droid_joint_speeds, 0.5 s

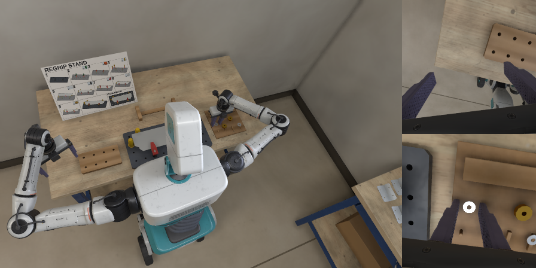R joints 104 77 -116 109 -91 78 -146, 397 -402 2, 0 0 -100, -5 -100 0, 36. L joints 59 80 -33 113 96 -116 52, 354 422 169, 1 0 -100, 35 -94 1, 128. Torso joints 355. Base. Camera -234 197 1328, 39 -32 -87, -40 -90 15

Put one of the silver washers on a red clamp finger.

[0.00, 0.00, 0.00, 0.00, 0.00, 0.00, 0.00, 0.79, 0.00, 0.00, 0.00, 0.00, 0.00, 0.00, 0.00, 0.00, 0.000, 0.000, 0.000, 0.000]
